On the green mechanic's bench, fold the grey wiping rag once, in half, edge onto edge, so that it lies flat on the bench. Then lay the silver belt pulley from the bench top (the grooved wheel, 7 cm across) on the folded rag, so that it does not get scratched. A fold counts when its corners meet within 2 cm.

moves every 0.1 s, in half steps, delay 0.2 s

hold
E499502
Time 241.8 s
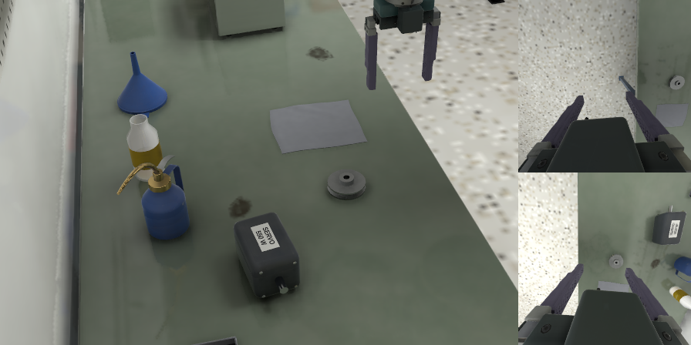C540 R543660493500600500402500481080e508604536 L616656504500600500402500482080e671601514

E498506
E498508
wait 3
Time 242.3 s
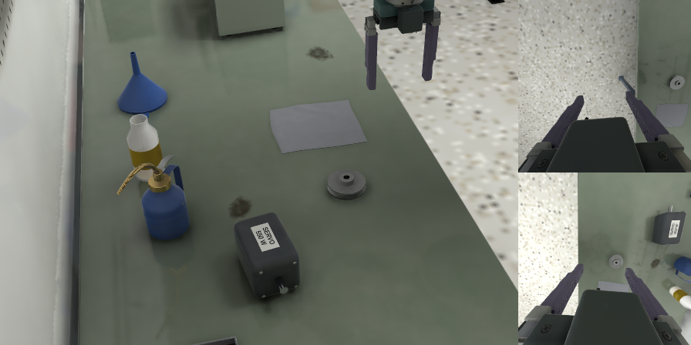C540 R543660493500600500402500481080e508604536 L616656504500600500402500482080e671601514

hold
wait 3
R484508521503500500460
R468516543507500502460
R452526567510500502460e487496568
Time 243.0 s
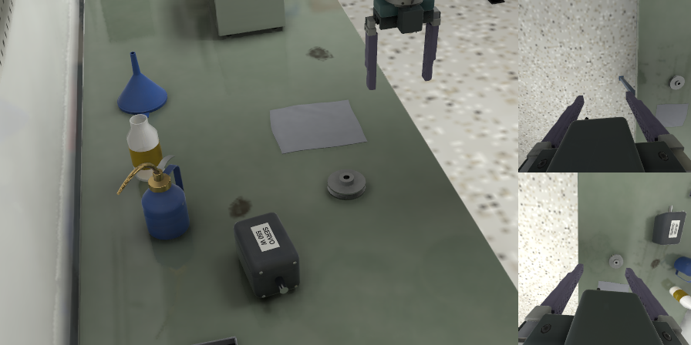C540 R543660493500600500402500481080e508604536 L617656504500600500402500482080e671601514

R447528574510500502500e500520587
R437536584511500501460
R430538591511500504464
R428542595511500504500
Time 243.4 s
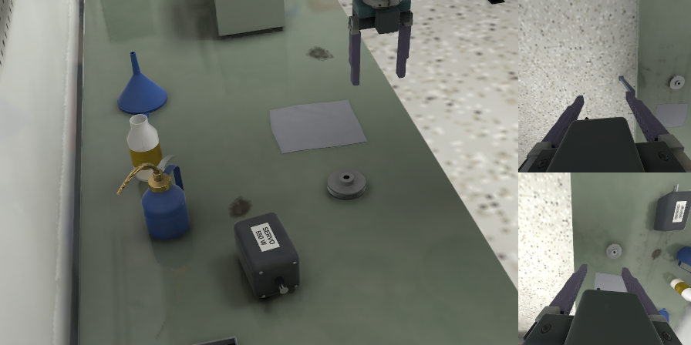C540 R534664505499600505402500481061e506603547 L617656504500600500402500482080e671601514

R430544593511500504500e527506595
R430548593511500504500e544520589
R433552591511500504500e549526577
R433556591512500505500e553530566
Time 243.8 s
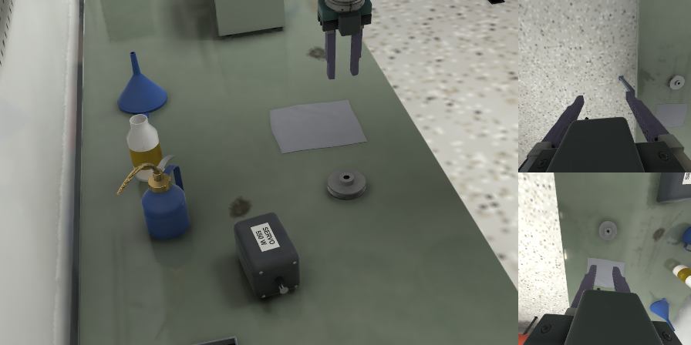C540 R521672522498599512402501482030e509605566 L616656504500600500402500482080e671601514

R434558587511500504500e555534550
R437564584513500502500e555536537
R442570583513500502500e539526522
R445578578513500502500
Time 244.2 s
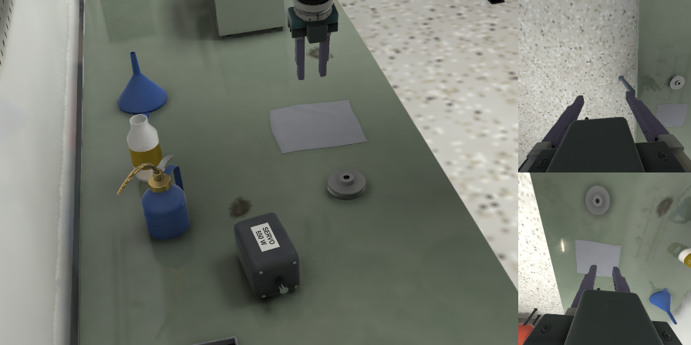C540 R507684540497598520402500482030e521611581 L617656504500600500402500482080e671601514

R450582571511498504500
R460580555510498502500
R471570540510498502500
R484548521507500502500
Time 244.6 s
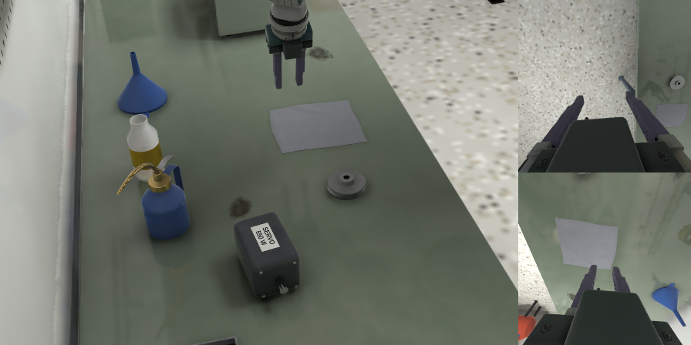C540 R497698554495596527402500482030e523614580 L616656504500600500402500482080e671601514

hold
R498506501
hold
hold
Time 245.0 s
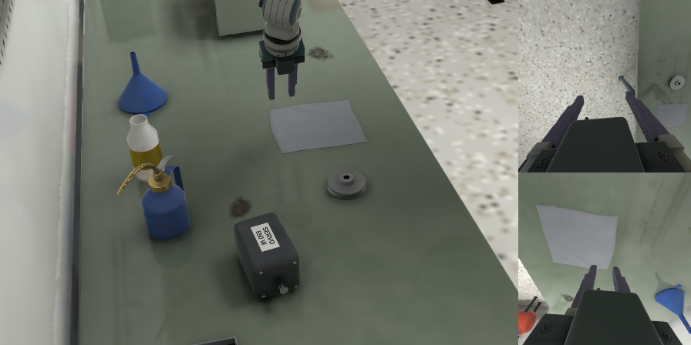C540 R495704557495595530402500482030e523617578 L617656504500600500402500482080e671601514

hold
R499530498
R496558498500502500500
R495580497
R493576498500504500500
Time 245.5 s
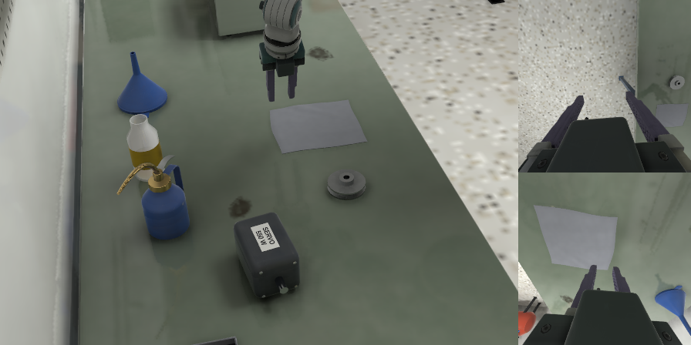C540 R495707557495595530402500482030e524617577 L616656504500600500402500482080e671601514

R496564498
R499550498500504503500
R497540500
R500530500
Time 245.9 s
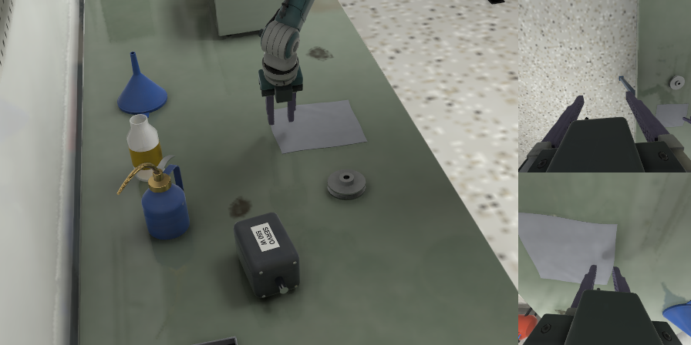C540 R494722556496595531401500484030e526625564 L616656504500600500402500482080e671601514

R498518501500500500500
hold
R500504500
hold
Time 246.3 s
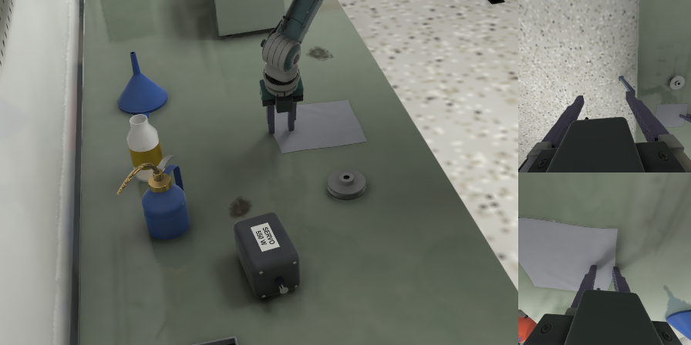C540 R494725556495595531401500485030e526627559 L616656504500600500402500482080e671601514

hold
R503504500500500500490
R506506500500500500490
R508506501500500500490
R511506501
R515506503499500498490
R517506504499500498490
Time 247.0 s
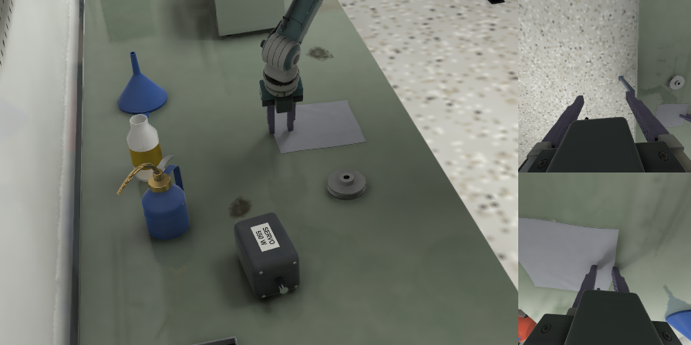C540 R494725556495595531401500485023e527627559 L616656504500600500402500482080e671601514

R517506504499500498490
R514506504500500500490
R513506502
R510504502501500502494
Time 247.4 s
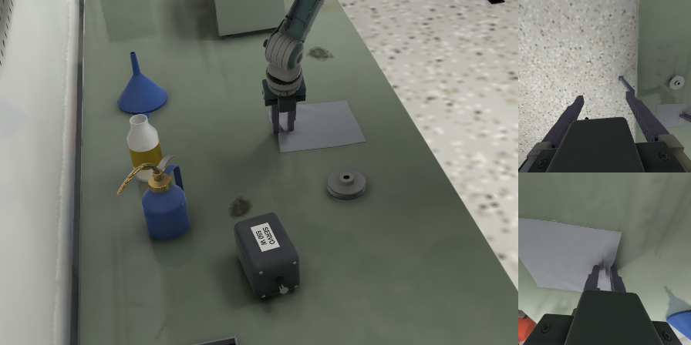C540 R495725556495595530401499484017e527627562 L616656504500600500402500482080e671601514

R510492502498500513495
R514478504495500528495
R515470506494502539495
R514472504494502542500
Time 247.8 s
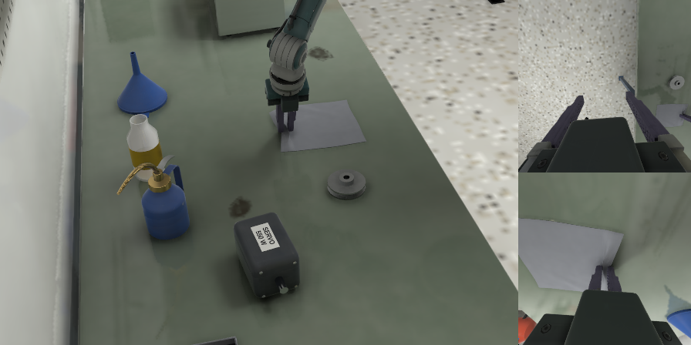C540 R497725557490595530401494484010e529626568 L616656504500600500402500482080e671601514

R510482499495502531500
hold
hold
hold
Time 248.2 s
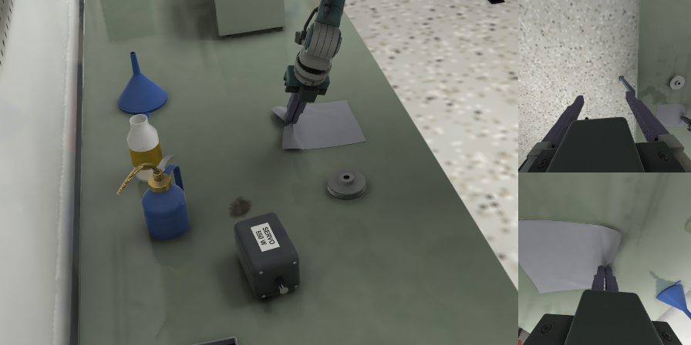C540 R499720557469591526405472486002e535626576 L617656504500600500402500482080e671601514

hold
hold
hold
R510494502497500515500
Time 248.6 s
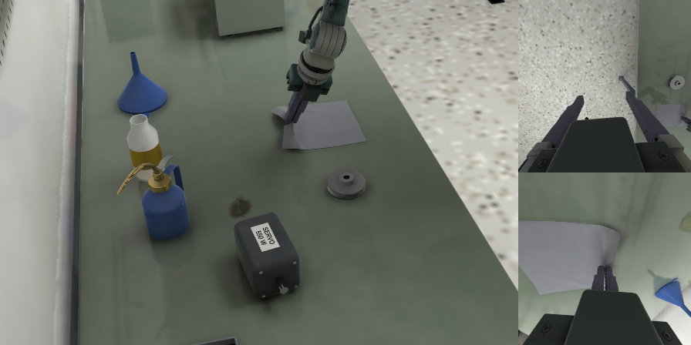C540 R499720557468591526405471486002e535626576 L616656504500600500402500482080e671601514

R521488506496500532500
R535488507494500542500
R536488506493500545500
R541490505493500545500
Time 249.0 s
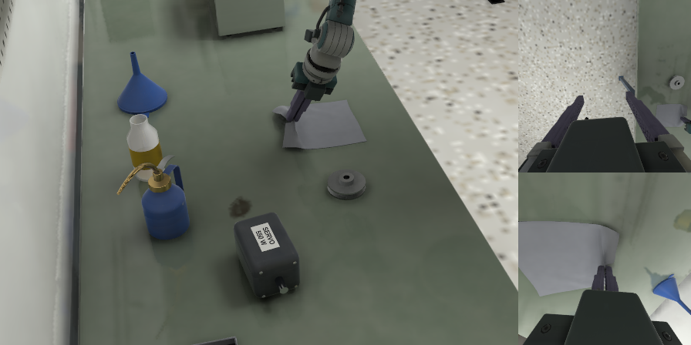C540 R501719558457587525410460486002e542627580 L617656504500600500402500482080e671601514

R548494507495500546500
R553496507493500545500
R558498506492500546500
R558502506493498545500
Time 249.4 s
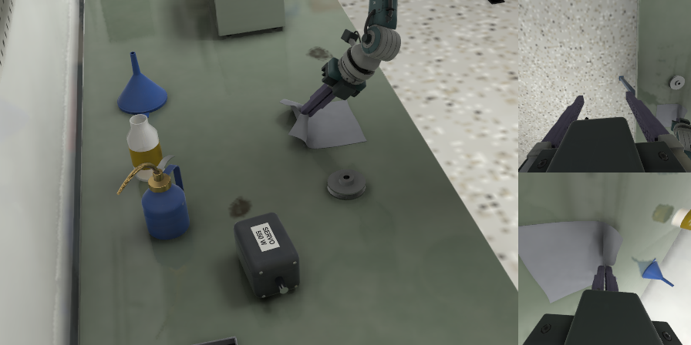C540 R508717559437575522422438488002e552630580 L616656504500600500402500482080e671601514

R558506506494498542500
R556508505495498528500
R552510506
R545516507
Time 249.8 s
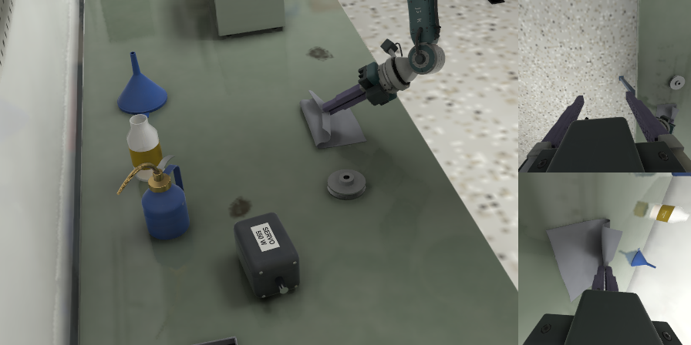C540 R519718560418555519443418491002e564634572 L617656504500600500402500482080e671601514

R535518507
R521514503
hold
hold
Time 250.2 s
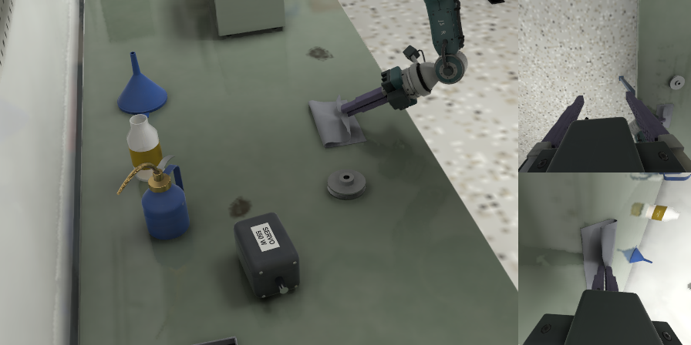C540 R528720561415550517448415492002e569636563 L617656504500600500402500482080e671601514

hold
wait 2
R500500500500500500518
hold
hold
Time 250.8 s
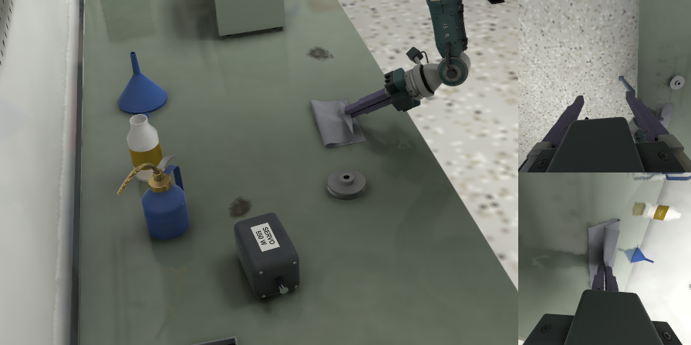C540 R529721561416551518447415492002e570637561 L617656504500600500402500482080e671601514

hold
hold
hold
hold
hold
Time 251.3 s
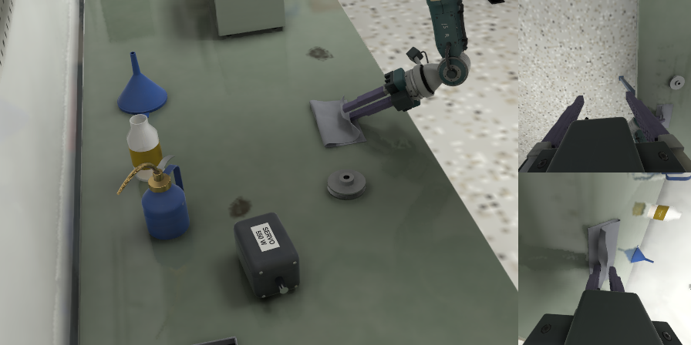C540 R529721561416551518448415492020e570637561 L617656504500600500402500482080e671601514

hold
Re489502496
hold
Re485504494
hold
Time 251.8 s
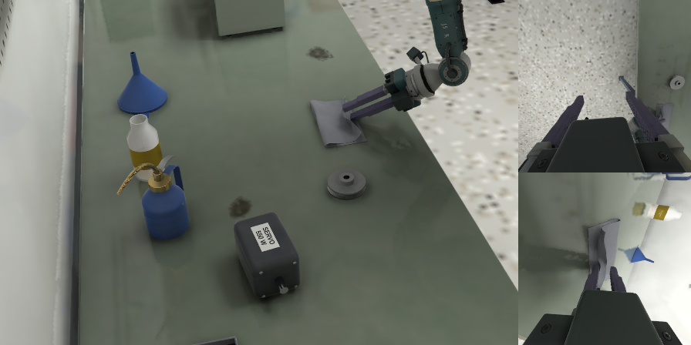C540 R529721561416551518447415492020e569637560 L617656504500600500402500482080e671601514

R511494501e486500512
R525488505502502496500e490496532
R538478507502500490500e485486560
R541470508503500482500
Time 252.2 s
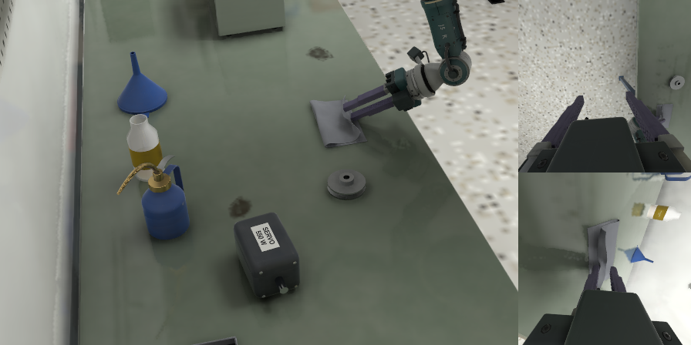C540 R530720561416551518448415492020e567637560 L616656504500600500402500482080e671601514

R536466506503500479500
R522476505
hold
R502498499
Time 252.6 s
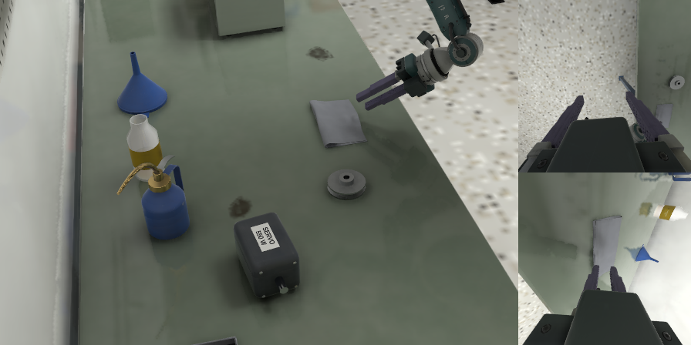C540 R537715563422559519438422491020e564634573 L616656504500600500402500482080e671601514

hold
R499500498500500500540
R498496494496506495540
R496490485488516489540
R492484472481526484540
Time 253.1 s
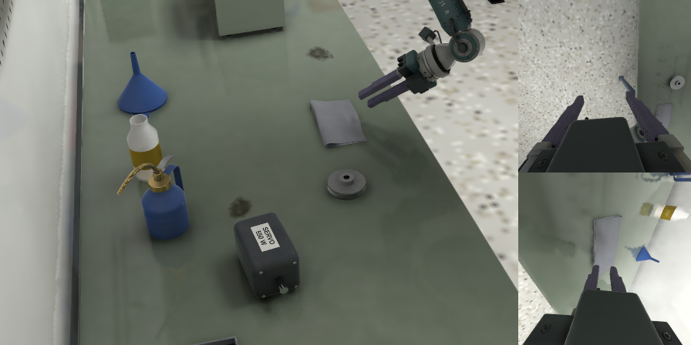C540 R538714563422560519438422491020e563633575 L617656504500600500402500482080e671601514

R488482458480528483540
R485484448480530483540
R484486443480530483534
R482488442479530481500
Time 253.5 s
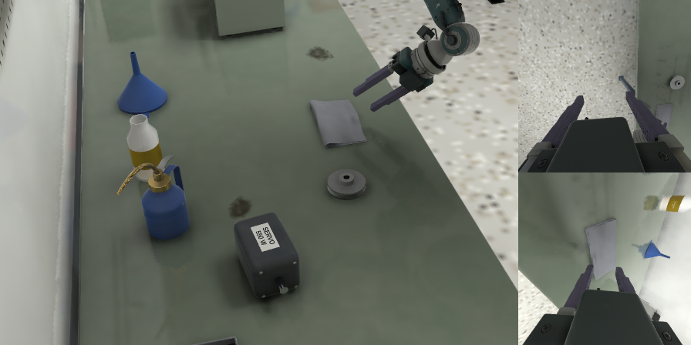C540 R536712557432570524430429509051e559631579 L616656504500600500402500482080e671601514

R485490442479528481500
R484492440479528481500
R484494440480528483500
R484494440482530481500
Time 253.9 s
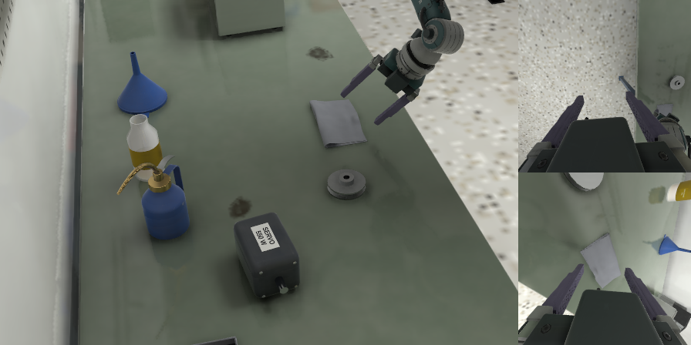C540 R533709546447581526426441532080e556632577 L616656504500600500402500482080e671601514

R484496440482530481500
R485498439479528481500
R484498438479528481500
R484498438479530481500
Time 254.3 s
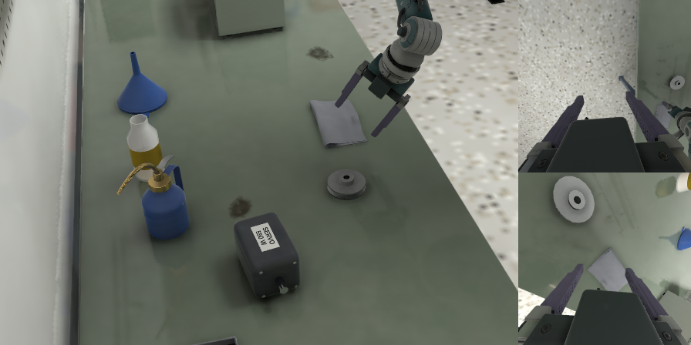C540 R531709537460588525427453550080e554634573 L617656504500600500402500482080e671601514

R484500438479530481500
R484504438480530483500
R484506438480528483500
R484508438479528481500
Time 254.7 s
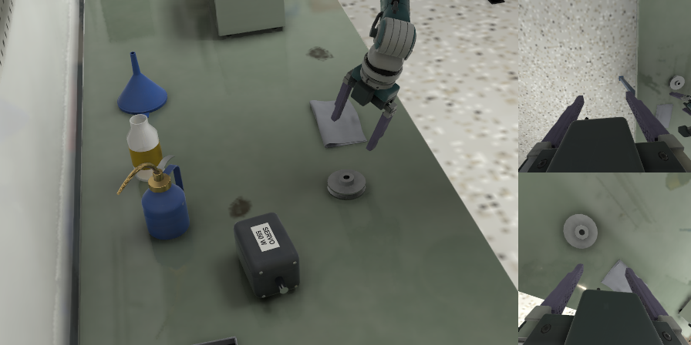C540 R528708525475595519434470569080e552636566 L616656504500600500402500482080e671601514

R484510438479530481500
R486516446479530481500
R492520460482530481500
R496518477486522486500
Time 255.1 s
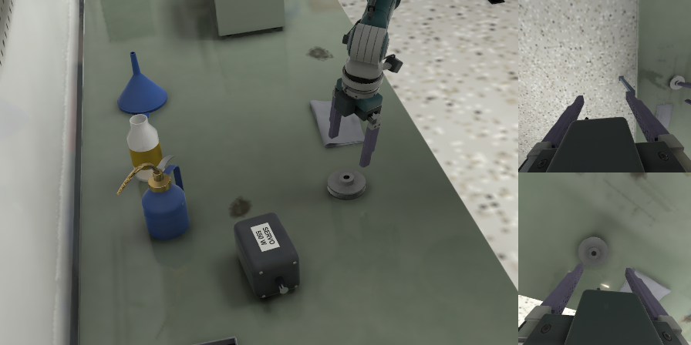C540 R525710513490599509446487583080e550637558 L616656504500600500402500482080e671601514

R498510488491512492500
hold
hold
hold
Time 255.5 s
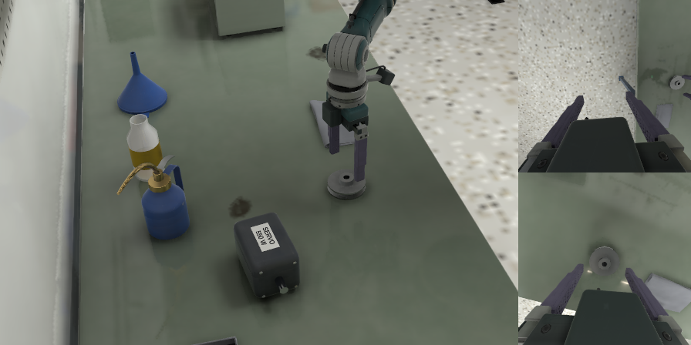C540 R524713508500600500458500591080e549637554 L616656504500600500402500482080e671601514

R502518499
R503534497
R503546497
R500546497
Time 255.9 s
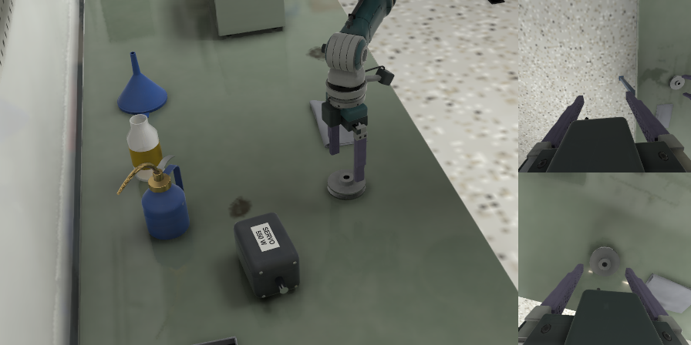C540 R524714508500600500459500591080e549637554 L616656504500600500402500482080e671601514

R500542500
R499534498
R500520500
hold
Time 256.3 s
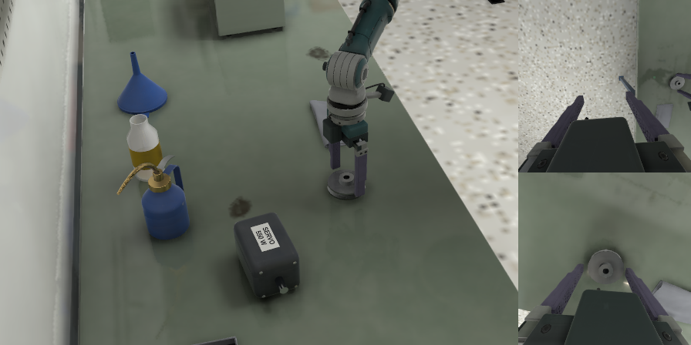C540 R524722507501600500458500591080e548637550 L616656504500600500402500482080e671601514

hold
R500500500500500500460
R500500500500500500460
R500500500500500500460
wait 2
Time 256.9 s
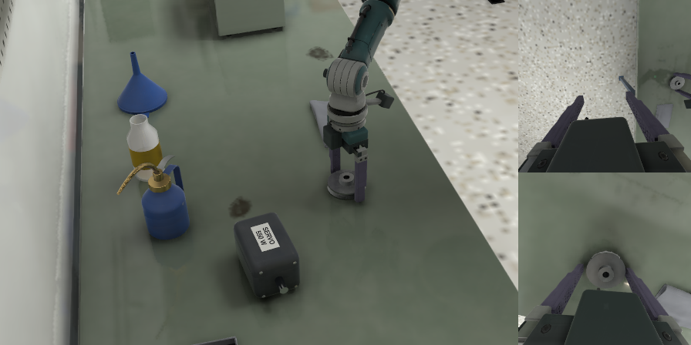C540 R524725507500600500458500591080e548637549 L616656504500600500402500482080e671601514

R500500500500500500460
R500500500500500500490
R500500500500500500490
R500498500500500500490
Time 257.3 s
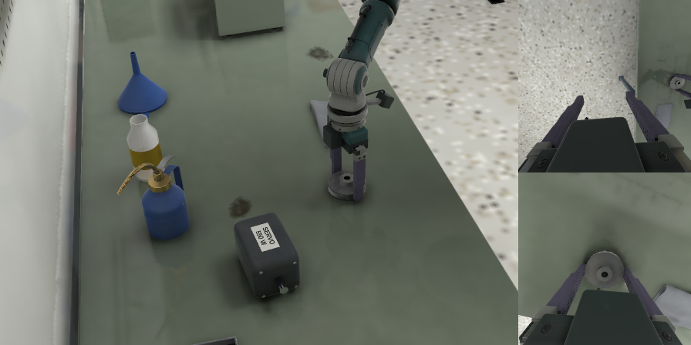C540 R524725507500600500458500591070e548637549 L616656504500600500402500482080e671601514

R500486500
R500472503
R499456514
R499450524
R501464523
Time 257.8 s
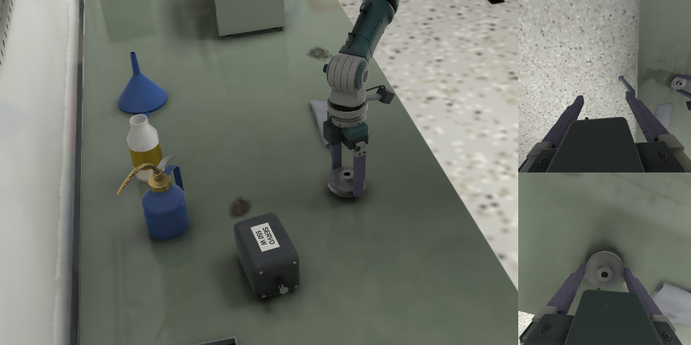C540 R524722508500600500458500591070e548637550 L617656504500600500402500482080e671601514

hold
hold
hold
R500496521500510500500
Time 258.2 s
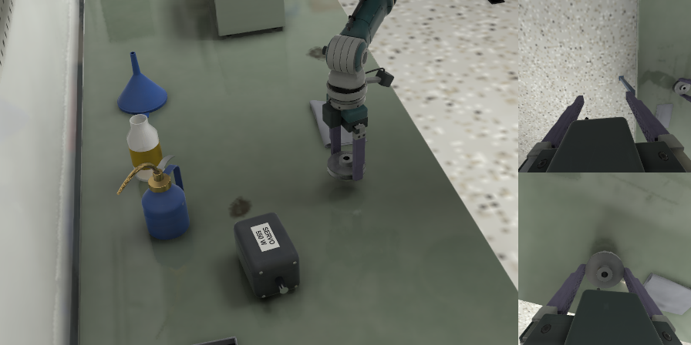C540 R524716511500600500458500591070e549637557 L617656504500600500402500482080e671601514

R499490548500520500500
R500490581500526500500
R497492596500526500500
R498496606500526500500
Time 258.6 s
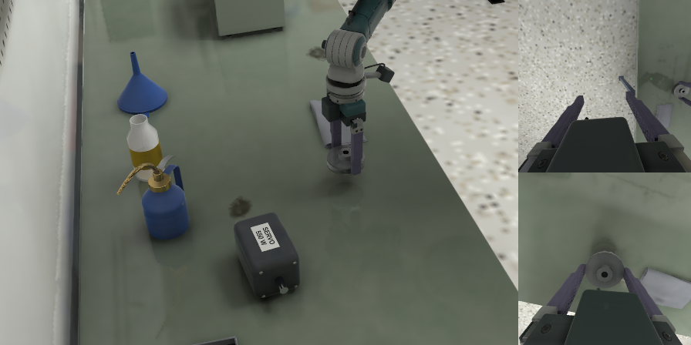C540 R524715516500600500466500594070e551637560 L617656504500600500402500482080e671601514

R498500609500526500500
R501504609500528500500
R499510608501526502500
R500518605503526500500e514470554
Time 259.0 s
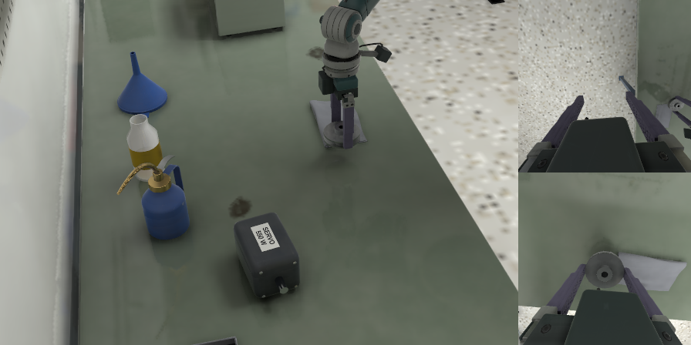C540 R524715538500600499484501599070e558632576 L617656504500600500402500482080e671601514

R499528601503526500500e500470547
R499534579500528500500
R500536555500526500500
R500532528500518500500
